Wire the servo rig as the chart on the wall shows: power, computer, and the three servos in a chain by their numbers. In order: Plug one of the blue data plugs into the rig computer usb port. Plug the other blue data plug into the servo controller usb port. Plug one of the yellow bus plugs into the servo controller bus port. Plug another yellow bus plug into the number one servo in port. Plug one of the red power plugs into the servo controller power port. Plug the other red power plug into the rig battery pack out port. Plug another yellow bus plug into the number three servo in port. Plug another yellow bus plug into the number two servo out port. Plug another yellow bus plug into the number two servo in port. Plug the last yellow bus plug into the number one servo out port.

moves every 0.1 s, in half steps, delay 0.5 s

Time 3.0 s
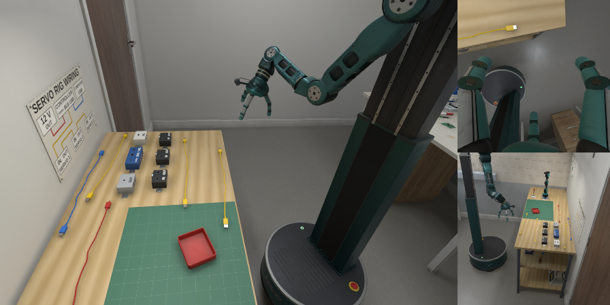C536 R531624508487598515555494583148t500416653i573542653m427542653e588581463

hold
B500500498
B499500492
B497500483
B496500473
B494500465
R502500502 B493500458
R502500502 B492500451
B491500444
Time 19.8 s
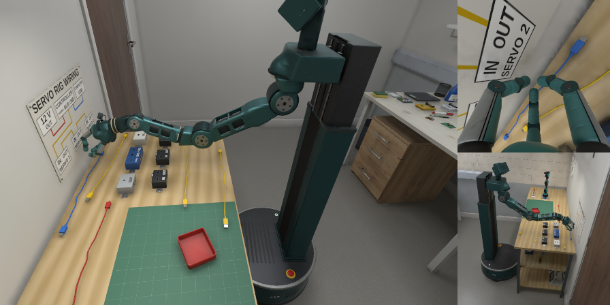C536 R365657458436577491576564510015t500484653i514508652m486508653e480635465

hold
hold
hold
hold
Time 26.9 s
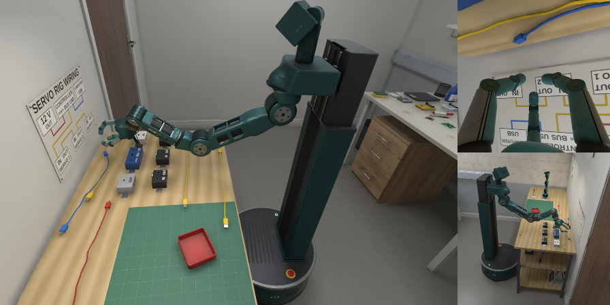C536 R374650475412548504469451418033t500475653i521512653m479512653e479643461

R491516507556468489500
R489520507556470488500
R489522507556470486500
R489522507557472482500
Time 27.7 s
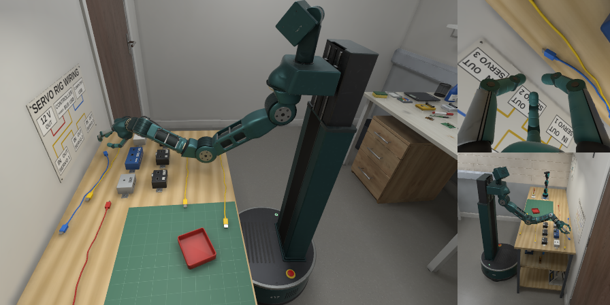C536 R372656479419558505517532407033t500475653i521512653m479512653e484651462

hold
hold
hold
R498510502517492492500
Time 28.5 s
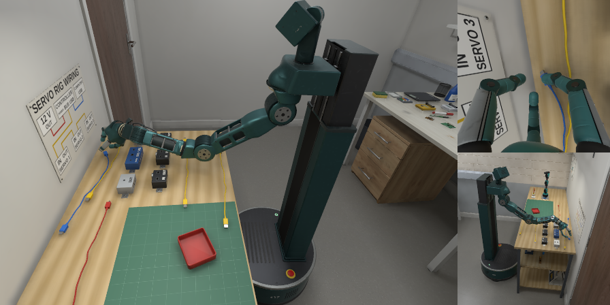C536 R369663481431569522550567445033t500475653i521512653m479512653e482648461

R500502500
hold
R500500500500500500500
hold
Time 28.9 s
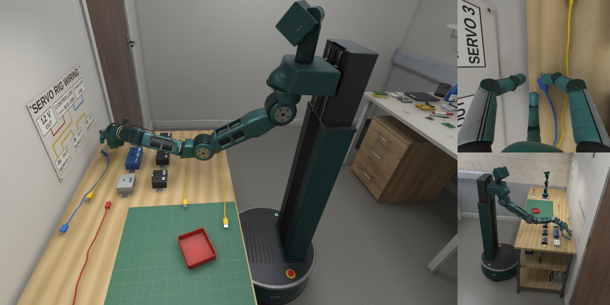C536 R368666482436571529560570461033t500475653i521512653m479512653e481646461

hold
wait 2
R493510495500504500500
R487520492500508500500
R489526492
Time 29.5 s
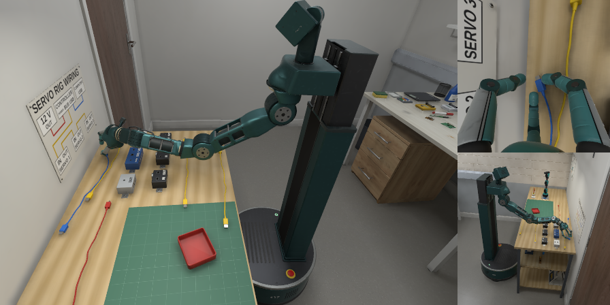C536 R368667482438571532563570467033t500475653i521512653m479512653e481646461

R497526495
R500518498
R500510500
R500510500500500498500
hold
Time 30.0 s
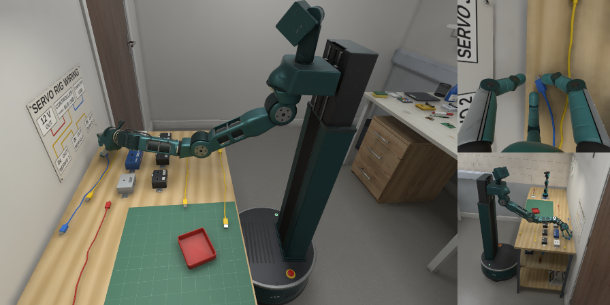C536 R366670481439571534562570465033t500475653i521512653m479512653e479643460

hold
Rt500504500i499499501m501499501
Rt500510499i494496500m506496500
Rt500502499i498499500m502499500
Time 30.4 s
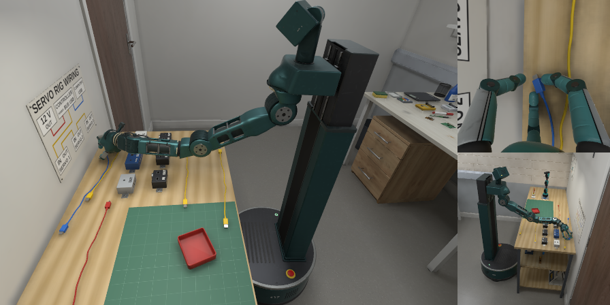C536 R366672480438571534562570465032t500475653i521512652m479512652e478641459

Rt500510496i488493495m512493495
Rt500519490i476486485m524486485
Rt500530482i465480472m535480472
Rt500523483i465480469m535480469
Rt500511492m534480470
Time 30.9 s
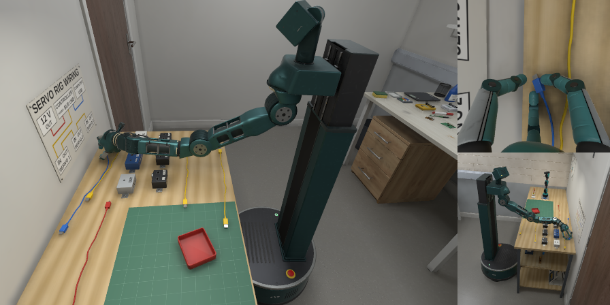C536 R366672480439571534562570465026t500479653i519511652m481511652e478641459

Rt500504498m535480469
Rt500501502i465480468
Rt500500502
Rm535480468
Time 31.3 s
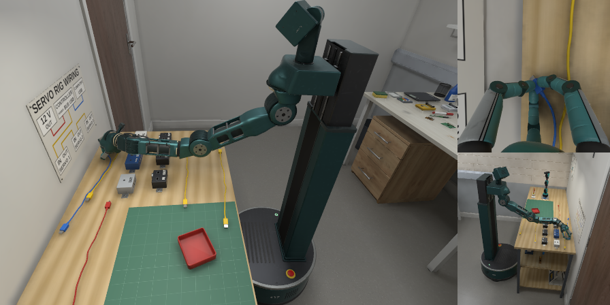C536 R366673480439571534562570465004t500500643i513508650m487508650e478641459

Ri464481467m535481468
Ri464481467m536481468
Ri464481467m536481468
Rt500500502i464481467m536481468
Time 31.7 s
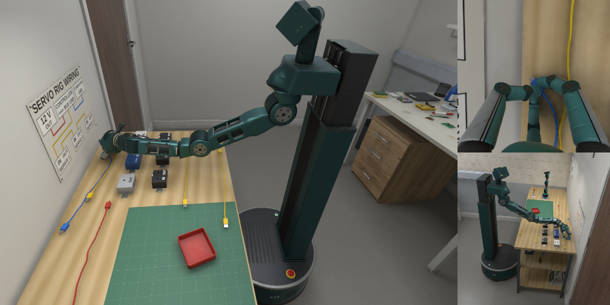C536 R366673480439571534562570465007t500505638i513508650m487508650e478641459

R500494500i464481467m536481468e502496500
R500480500i464481467m536481468e502480500
R500462500t500499503i464482467m536481468e500464500
R500448500i464482467m536482467e500458500
R502446500t500498503i463482466m537482467e500460500
R500452500i463482466m537482467e500460500
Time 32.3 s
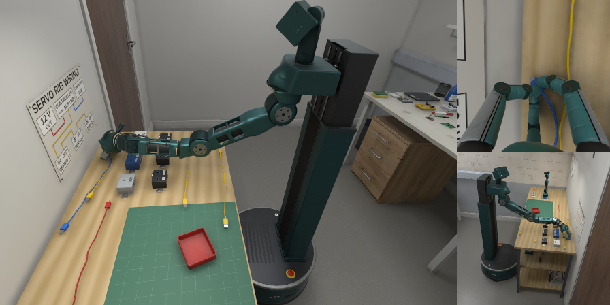C536 R366673480439572534562570465007t500505639i513508650m487508650e478641459

R500460500i463482466m537482466e500460500
R500460500t500498504i463482466m537482467e500460500
R500460500i463482466m537482467e500460500
R500462500t500497504i463483466m537482466e500460500
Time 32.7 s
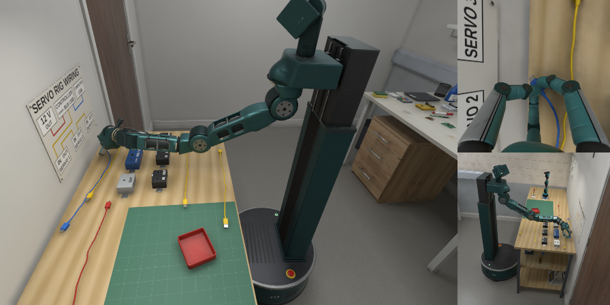C536 R366666480439572534563570465007t500505639i513508650m487508650e478635459

R500464500i463483465m537482466e500460500
R500474500i462483465m538482465e500460500
R500488500t500496505i462483465m538482466e500476500
Ri462483465m538482465
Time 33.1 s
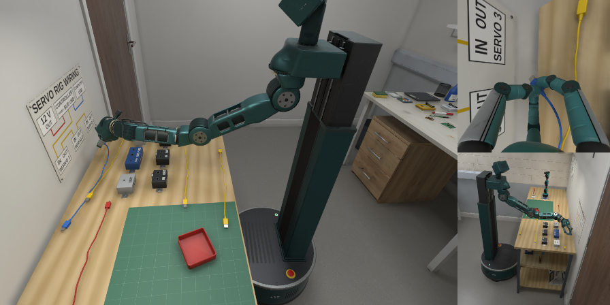C536 R366656480439572534563570465007t500505639i513507650m487508650e478626459

Ri462483464m538482465
Rt500495506i462483465m538483465
R500498500i462483464m538483465
R500496502498500502500i462483464m538483464
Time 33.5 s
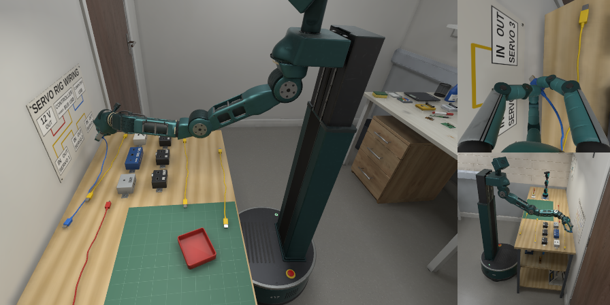C536 R366649480439572534562570465007t500505639i513507650m487508650e478617459

R497488510489506505500t500494506i461483463m539483464
R493478521479512507500i461483464m539483464
R489466533468518512500t500493507i461483463m539483464
R488458541462524515500i461483463m539483464
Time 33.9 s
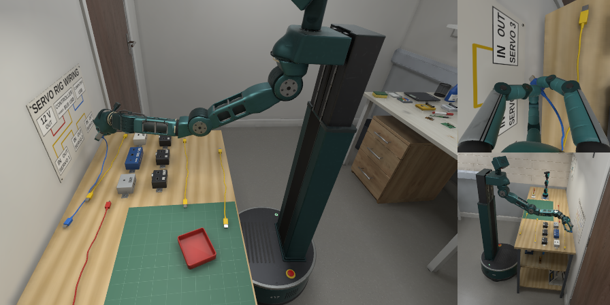C536 R366648480439572534563570465007t500505639i513507650m487508650e478617459

R488452545455528518500t500496505i461483463m539483464
R490452547451528520500t500501500i462483464m538483465
R493454548451530520500t500504497i462483465m537483467
R495458548451530518500t500505497i462483466m537483467
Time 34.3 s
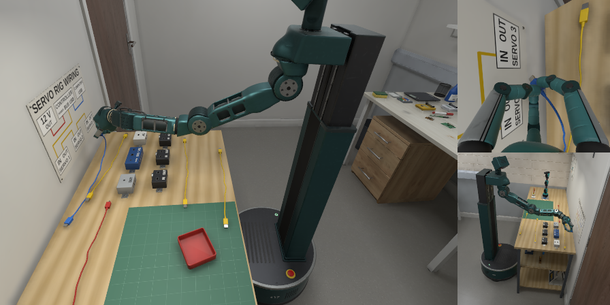C536 R365646482438572531559569457006t500504640i513507650m487508650e477615460

R500464546451532518500i462483465m537483466
R508472545451534516500i462483464m537483466
R519482541452534514500t500504497i462483464m537483466
R529494536450536509500i462483465m537483467
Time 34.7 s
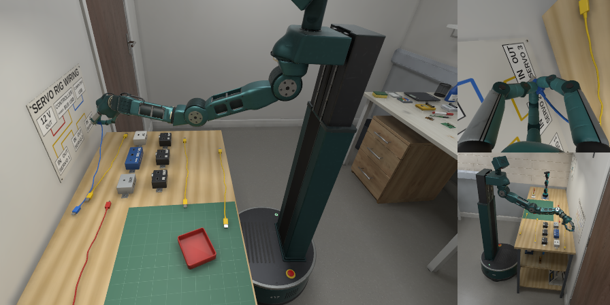C536 R363636491433572520539556427004t500499645i513508650m487507649e474609466

R542510530453538506500i462483465m537483467
R553524525455538504500i463483466m537483468
R560534522456536500500i462483465m537483467
R564540521454536500500i462483465m537483467
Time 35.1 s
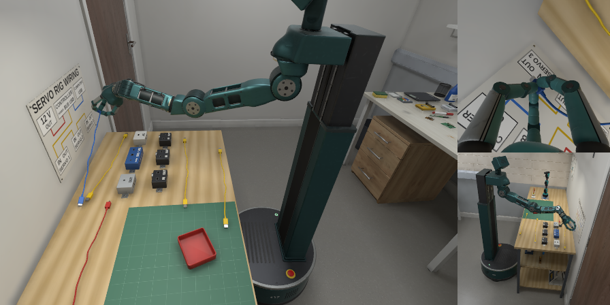C536 R363629501427567511512528405004t500499644i513508650m487507649e472603472

R564544517454536500500t500505497i462483465m537483467
R565550515456536498500i462483465m537483467
R563552515456536498500i462483466m537483468
R559554512454536498500i462483466m537483468
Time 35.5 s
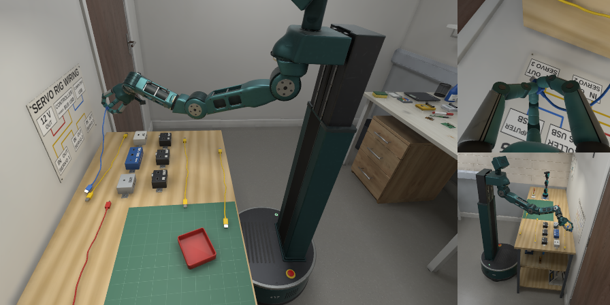C536 R372630508425566508483493402004t500499644i513508650m487507649e475608476

R549554511454536500500i462483465m537483468
R537552507455536502500i462483465m537483468
R526546504457534502500t500505496i462483465m537483468
R514540502464530501500i462483465m537483468
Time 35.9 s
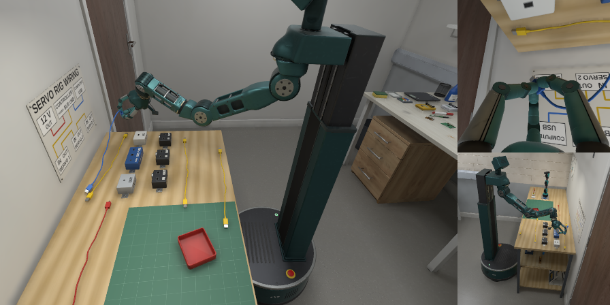C536 R386639512426567506458461418004t500499644i513508650m487507649e481618480

R506530501471522502500i462483465m537483468
R502522500480516501500t500505497i462483465m537483468
R502512500488508500500i462483465m537483468
Rt500504498i462483465m537483468
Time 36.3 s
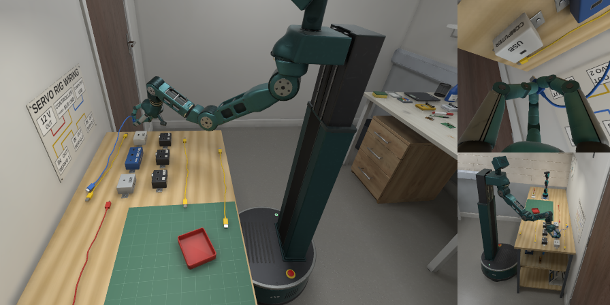C536 R396651513426568503441437450004t500499644i513508650m487507649e487626485

Ri462483465m537483468
Ri462483465m537483468
Ri462483465m537484468
Ri462483465m537484468
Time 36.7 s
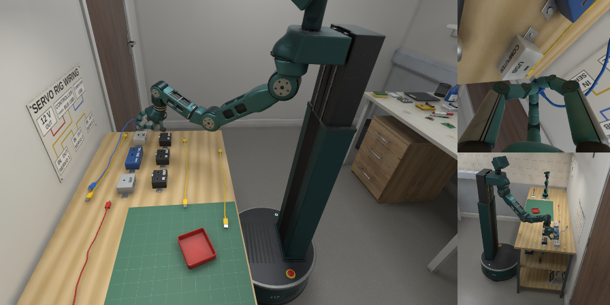C536 R398658514426567501435428476004t500500643i513507650m487507649e489627487

Ri462483465m537484468
Ri462483465m537484469
Ri462483465m537484469
Ri462483465m537484469
Rt500505497i462483465m537484469
R500502500i462483465m536484469
R498508500500502500500i462483465m536484469
R498516498498502500500i462483465m536484469
R500518498498502498500i462483465m536484469
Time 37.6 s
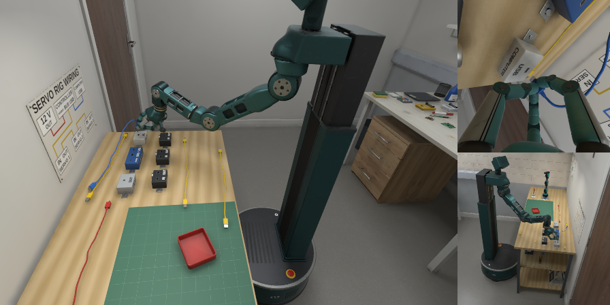C536 R398658514425567501435427478004t500500643i513508650m487507649e489627488

R500516500i462483465m536484469
R500512500i462483465m536484469
R500512500i462483465m536484469
R500512500i462483465m536484469
R500514500i462483465m536484469
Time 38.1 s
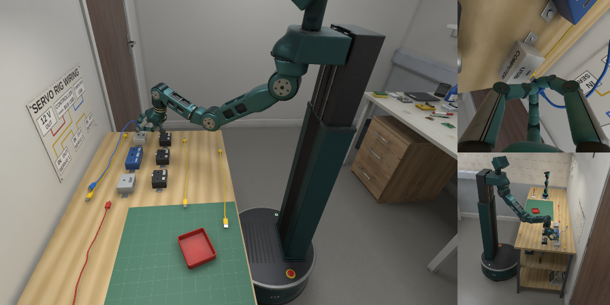C536 R398661513426567501434427479004t500500643i513508650m487507649e489627488

R500520500500500500500i462483465m536484469
R500524500i462483465m536484469
Ri462483465m536484469
Ri462483465m536484469
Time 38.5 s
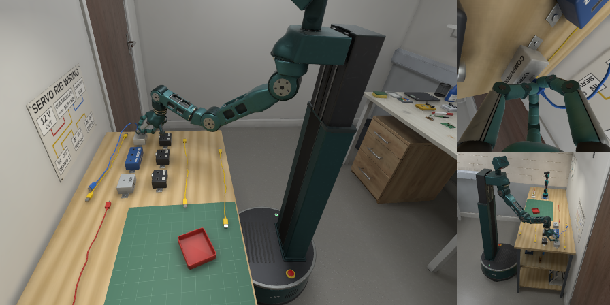C536 R398663514426567501434428480004t500501643i513508650m487507649e489628487

Ri462483466m536484470
Ri462483466m536484470
R498518500i462483465m536484469
R498522502i462483465m536484470
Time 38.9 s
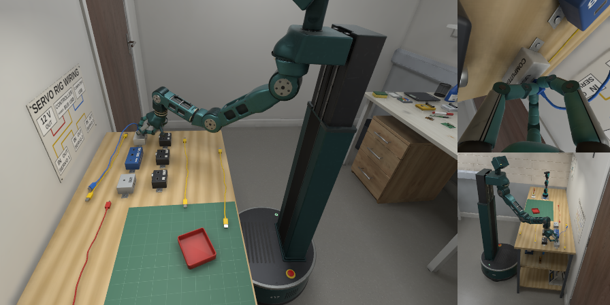C536 R399664513425566501435427479004t500501643i513508650m487507649e490629487

R498528502i462483465m536484470
R498532502i462483466m536484470
R498534502t500509493i466480470m533481472
R498530502
hold
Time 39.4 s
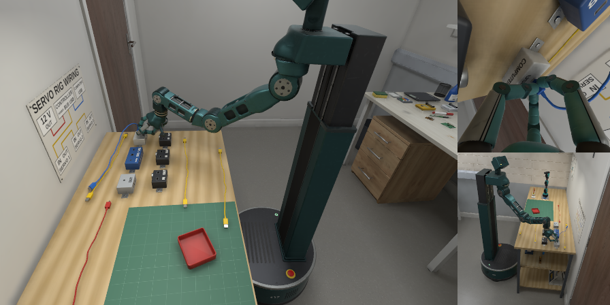C536 R398664513425566501435427479004t500501643i513508650m487507649e490629487

hold
R498514500t500506496i473484479m527485480
R498504500t500502499i490494495m510494495
R498502500t500499500i500500501m500500501
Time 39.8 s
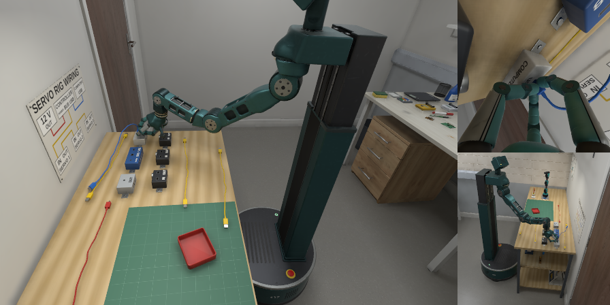C536 R398666513424565501436426479005t500502642i513508650m487507649e490629487

Rt500498501i501500500m499500500
R500500500t500497501i501501500m499501500
R500498500t500496501i501501499m499501499
R504492501i501501499
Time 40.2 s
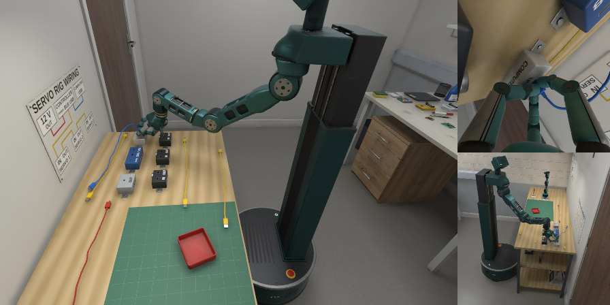C536 R398666513425566501435427480005t500503641i513508650m487507650e490629487

R512486500
R522484499
R530484500i499500500
R540484499t500494504i500500501m499500501
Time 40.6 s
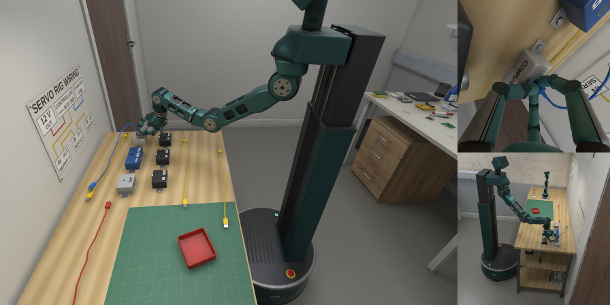C536 R398665513426567501434428480008t500500642i516509651m484509651e490629487

R548484501500500502500t500487507i501501502
R559482500503500508500t500485508i502501502m498501502
R561478498504502517500t500488506i502501501
R538476485489518523500t500492503m498501501
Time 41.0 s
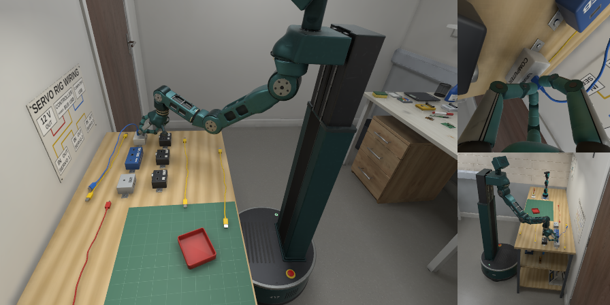C536 R402663513426567501434428480010t500498642i516509650m484509650e491630487

R508476469468538526500t500495502i501501500
R484480451454544526500
R474484438446542525500
R469488429443540520500
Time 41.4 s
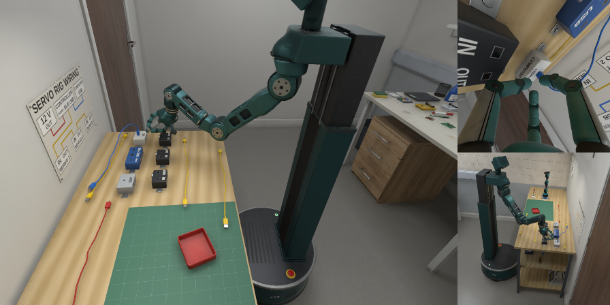C536 R413659513423564502437425479021t500485650i518510652m482510651e499638486

R466488425441536516500t500499500
R464490422438532512500
R460490422436532509500
R458490422434530507500
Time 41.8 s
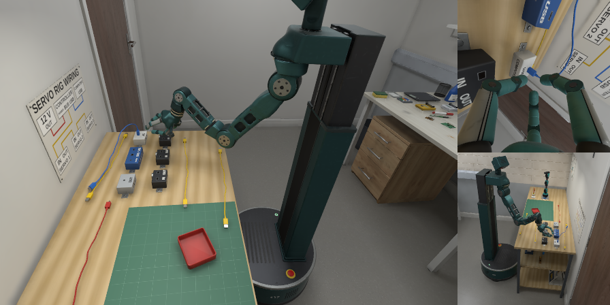C536 R414653506414550511452413514027t500479652i519511652m481511652e506645483

R459490420432528507500
R459490420431528501500
R459488420430526494500
R458486422431524489500
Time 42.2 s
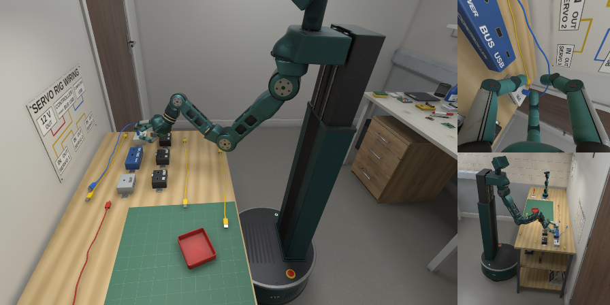C536 R406651489412545514472426561028t500478652i519511652m481511652e506646478

R458486426432522481500
R457486428433520475500
R459486428435518471500
R461484432436518465500
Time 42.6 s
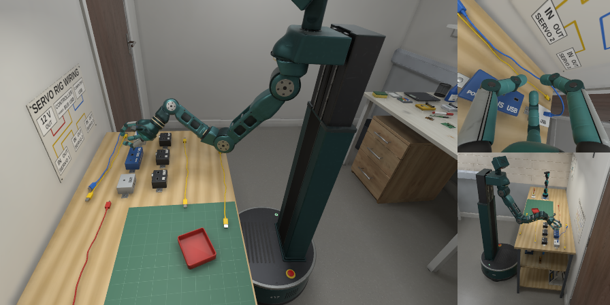C536 R397648472414549510491466594028t500478652i519511652m481511652e503645473

R461484432437518461500
R462484436441518460500
R464484439445518458500
R469486447451516463500
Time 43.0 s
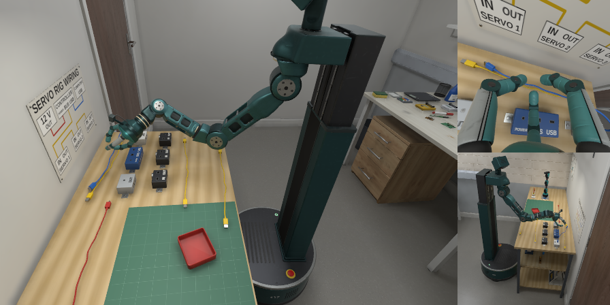C536 R388646455423563495507516598028t500478652i519511652m481511652e495638470

R476490456460514468500
R482492467469512474500
R489492478478510481500
R493496489489506490500
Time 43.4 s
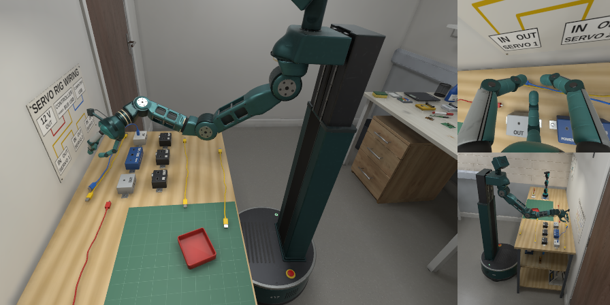C536 R380643440441576471530553579028t500478652i519511652m481511652e484626468

hold
hold
hold
hold
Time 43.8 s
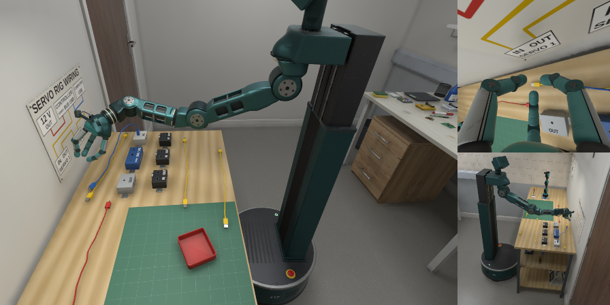C536 R375641430455577454550564559028t500478652i519511652m481511652e476613466

R500508500e502510500
R500524500e502526500
R500540500e502540500
R500550500e500546500
R500556500e500546500
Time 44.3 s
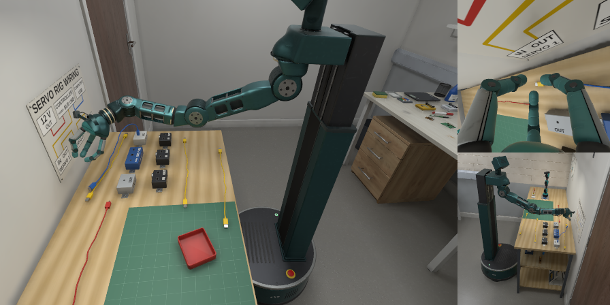C536 R375641429456577453553564556028t500478652i519511652m481511652e475610465

R500552500e500544500
R500544500e500544500
R500542502e500544500
R500544502e500544500
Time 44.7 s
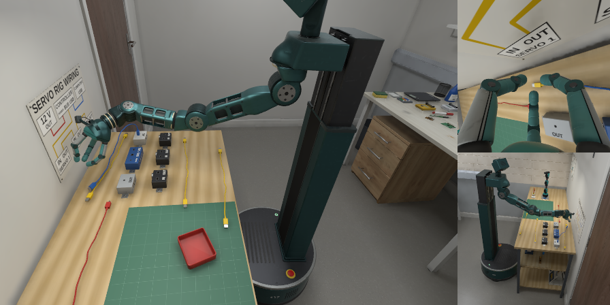C536 R375647429456577453553564556028t500478652i519511652m481511652e475615465

R500540500e500544500
R500530500e500542500
R500514500e500524500
R500502500
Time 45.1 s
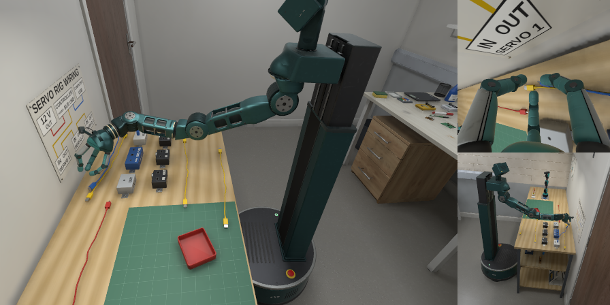C536 R375658429456577453553564556028t500478652i519511652m481511652e475625465

hold
hold
hold
hold
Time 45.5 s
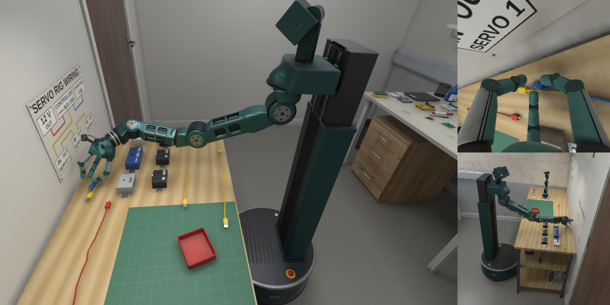C536 R375666429456577453553564556028t500478652i519511652m481511652e475635465

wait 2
R505512491
R508522483
R506528485
R501526494500502500500
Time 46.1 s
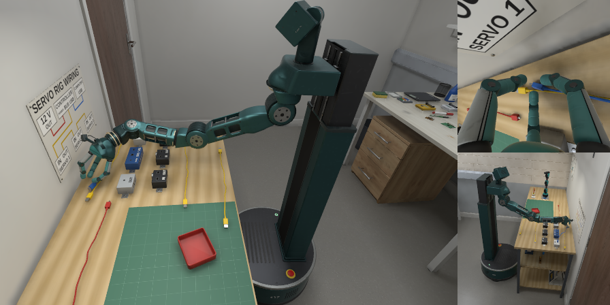C536 R375666429456577453553564556028t500478652i519511652m481511652e475635465

R500520500
R500510500
hold
R500504500m499500501
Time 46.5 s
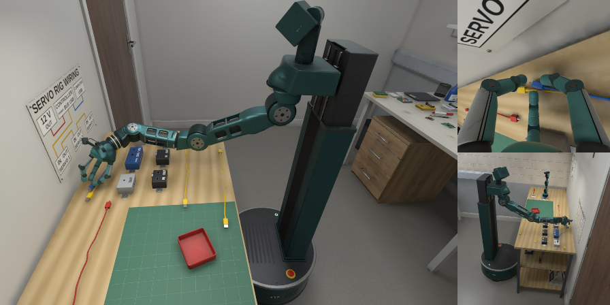C536 R376669427456577453553564556028t500478652i519511652m481511652e476637464

Rt500502500i498499500m501500501
Rt500508500i493496500m506497501
Rt500505500i497498500m502499500
Rt500509496i488493494m511493494
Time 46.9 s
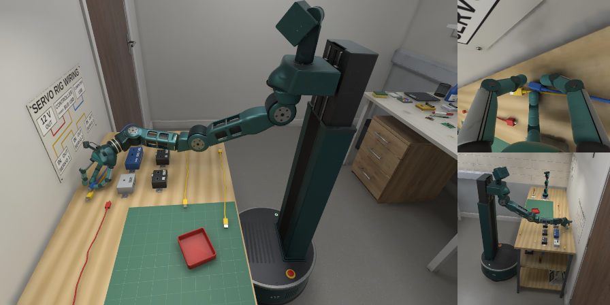C536 R376672427456577453553564555027t500478652i519511652m481511652e476638464

Rt500520489i474485483m526485483
Rt500529481i465480470m536479470
Rt500524484i465480469m535480469
Rt500520486
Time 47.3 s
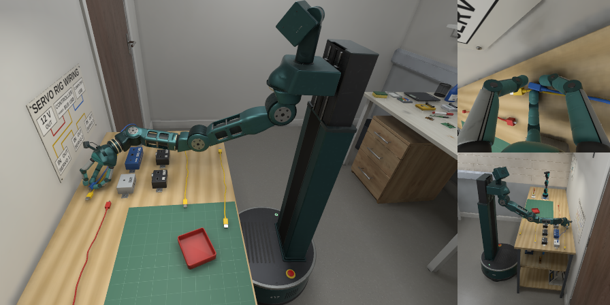C536 R376672427456577453553564555020t500482652i516509653m484509653e476638464

Rt500518487
hold
hold
hold
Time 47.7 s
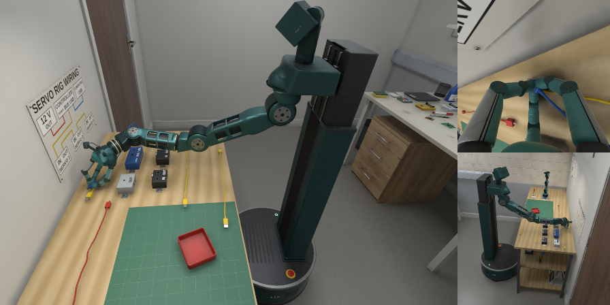C536 R376672427456577453553564555004t500495646i510506650m488507650e476638464

R500490500
R502476502502498500500
R505464509514490498500
R511458522529480494500
R519452539538476491500t500513491i466480469m535480468
R525456554540476487500i466480468
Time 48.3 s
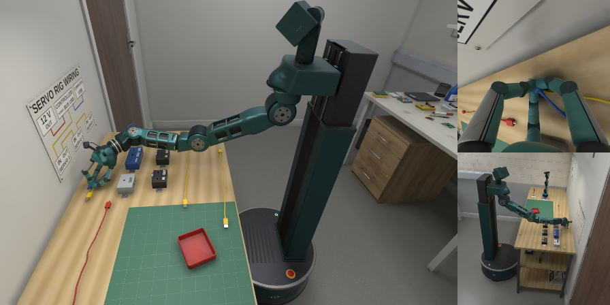C536 R376672427456577453553564556003t500496646i510506650m488507650e476638464

R530458563540478487500m536480468
R533460567538480487500t500512491
R535462567536482487500m536480467
R535466569536482487500i465481468m536480467
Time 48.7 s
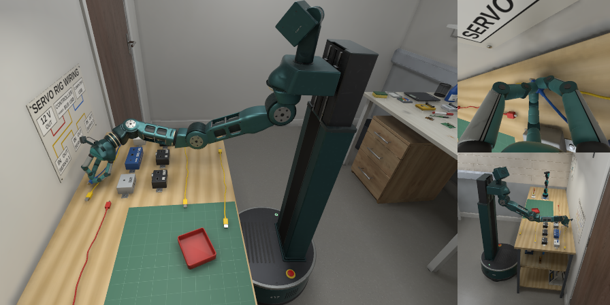C536 R377666429461582459550556566001t500499644i510506650m488507650e474633464

R535470571536484487500m536480467
R535472571538484489500i465481467m536480467
R535476571538482487500i465481467m536480467
R533484571538482487500t500512492i465481467m536481467
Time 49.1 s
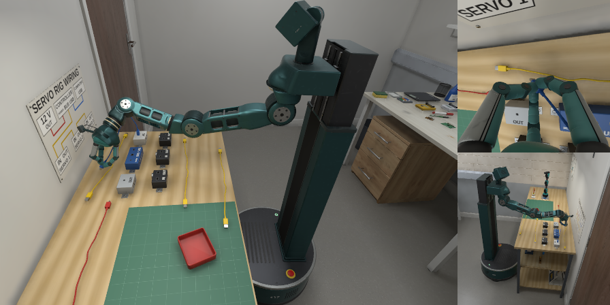C536 R384657443474594480541530586000t500499644i510506650m489507650e470622467

R529494567540482487500i465481467m536481467
R524506560540480487500i465481467m536481467
R516518545542478488500t500511492i465481467m537481467
R510528528542476490500i465482467m537481467
